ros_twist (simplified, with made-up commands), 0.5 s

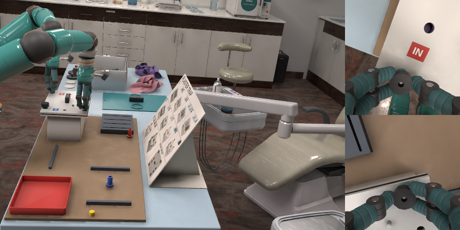R 474 51 155, 0 0 -100, -20 -98 0, 16, tips 0 -17 145, 12 15 146, -12 17 146. L 332 218 154, 0 1 -100, 33 -94 -1, 16, tips 0 17 145, 12 -16 145, -12 -16 145. Base. Camera 571 -1431 720, 14 92 -37, 99 -11 10

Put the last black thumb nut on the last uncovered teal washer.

right_twist: {linear: {x: 0.003, y: -0.002, z: 0.000}, angular: {x: 0.00, y: 0.01, z: -2.12}}
right_gripper: {position: 0.001}
right_thumb: {thumb_x: 0.000, thumb_y: 0.000, thumb_z: 0.000}
right_index: {index_x: 0.000, index_y: 0.000, index_z: 0.000}
right_middle: {middle_x: 0.000, middle_y: 0.000, middle_z: 0.000}
left_twist: {linear: {x: -0.003, y: 0.000, z: -0.001}, angular: {x: -0.01, y: 0.01, z: -2.11}}
left_gripper: {position: 0.001}
left_thumb: {thumb_x: 0.000, thumb_y: 0.000, thumb_z: 0.000}
left_index: {index_x: 0.000, index_y: 0.000, index_z: 0.000}
left_middle: {middle_x: 0.000, middle_y: 0.000, middle_z: 0.000}
cmd_vel: {linear: {x: 0.000, y: 0.000}, angular: {z: 0.000}}
